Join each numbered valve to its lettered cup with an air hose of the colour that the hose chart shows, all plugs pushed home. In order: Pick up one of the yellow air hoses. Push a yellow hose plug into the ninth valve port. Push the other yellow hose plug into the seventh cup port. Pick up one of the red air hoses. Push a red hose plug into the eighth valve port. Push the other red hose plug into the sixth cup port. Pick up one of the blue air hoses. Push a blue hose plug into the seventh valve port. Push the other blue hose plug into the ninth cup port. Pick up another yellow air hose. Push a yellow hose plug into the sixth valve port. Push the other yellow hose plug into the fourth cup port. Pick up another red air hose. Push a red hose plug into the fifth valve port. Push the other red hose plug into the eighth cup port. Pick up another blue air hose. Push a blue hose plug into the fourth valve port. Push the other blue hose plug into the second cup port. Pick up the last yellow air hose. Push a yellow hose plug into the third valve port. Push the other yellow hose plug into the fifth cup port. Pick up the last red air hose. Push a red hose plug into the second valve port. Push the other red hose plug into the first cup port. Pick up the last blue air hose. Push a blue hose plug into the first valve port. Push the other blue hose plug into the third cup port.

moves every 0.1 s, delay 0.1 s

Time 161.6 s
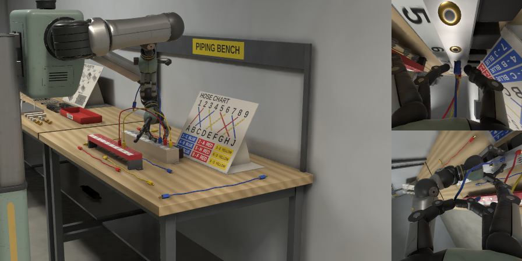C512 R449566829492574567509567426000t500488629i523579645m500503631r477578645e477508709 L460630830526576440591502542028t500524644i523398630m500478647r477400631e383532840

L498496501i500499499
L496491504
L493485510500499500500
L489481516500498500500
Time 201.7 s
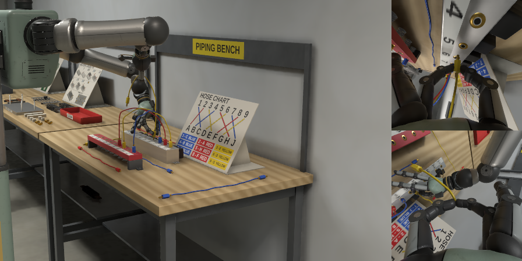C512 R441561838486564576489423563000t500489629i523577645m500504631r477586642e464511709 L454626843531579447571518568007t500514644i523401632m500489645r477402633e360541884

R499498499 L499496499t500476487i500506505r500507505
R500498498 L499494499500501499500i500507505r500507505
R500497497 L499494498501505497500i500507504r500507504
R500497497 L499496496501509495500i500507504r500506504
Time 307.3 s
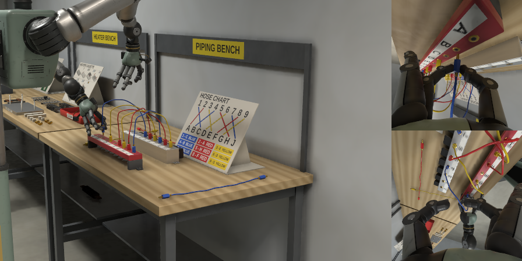C512 R433571840497598518455515412024t500478629i523603629m500520631r477603629e442475755 L395623856561574472539502592006t500513644i523416643m500489645r477422645e292526897

R500503496496482497500
R499503496496482497500
R500503496495482497500
R500503496495482497500
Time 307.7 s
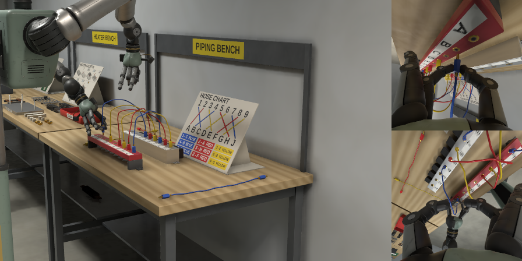C512 R433572839498599510481510402024t500478629i523603629m500520631r477603629e438473759 L394623856561574472539502592006t500513644i523416643m500489645r477422645e292526897

R500503496495482498500
R500503496496482499500
R499502496496484499500
R500502496496487499500
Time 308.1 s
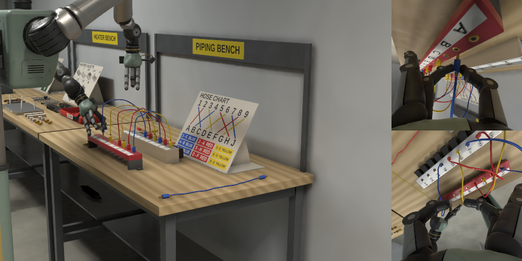C512 R433574838499600502509502400024t500478629i523603629m500520631r477603629e433472764 L394623856561574472539502592006t500513644i523416643m500489645r477422645e292526897

R500501497497490499500
R500501498499494499500
R499500498500497500500
hold
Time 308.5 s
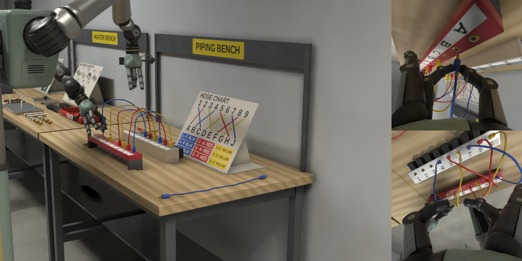C512 R433575837501600498525498403024t500478629i523603629m500520631r477603629e430471767 L394623856561574472539502592006t500513644i523416643m500489645r477422645e292526897

hold
hold
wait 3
L498501498
L496502496
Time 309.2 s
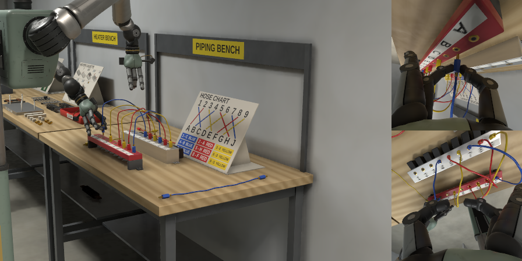C512 R433575837501600498525498403024t500478629i523603629m500520631r477603629e430471767 L394623856561574472539502592006t500513644i523416643m500489645r477422645e292526897

L497502497500500501500
L499503498
L500504499
L500506499
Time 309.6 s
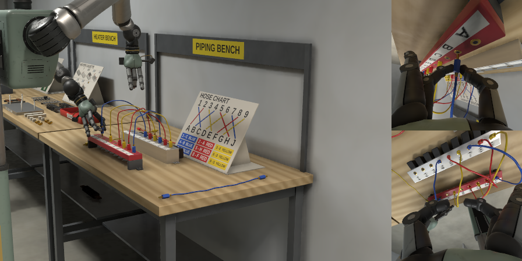C512 R433575837501600498525498403024t500478629i523603629m500520631r477603629e430471767 L394625855561574472539502592006t500513644i523416643m500489645r477422645e292526897

L500507499
L499507499
L497509499
L496511499
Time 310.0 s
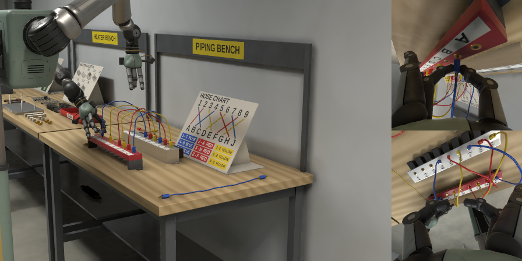C512 R433575837501600498525498403024t500478629i523603629m500520631r477603629e430471767 L394628855561574472539503592006t500513643i523416643m500489645r477422645e294527897

L496512499
L496514499
L495514500
L496511500
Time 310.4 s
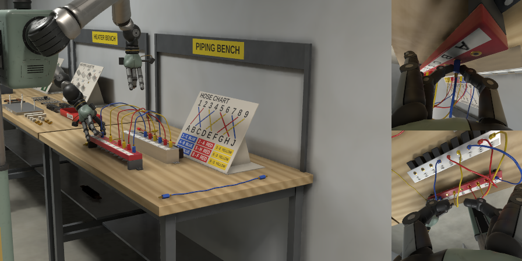C512 R433575837501600498525498403024t500478629i523603629m500520631r477603629e430471767 L394630855562574472539502592006t500512643i523416643m500489645r477422645e295528897

L497508499
L498504499t500479490m500533481
L499502499t500483493m500527486
L499500499t500486494m500523489
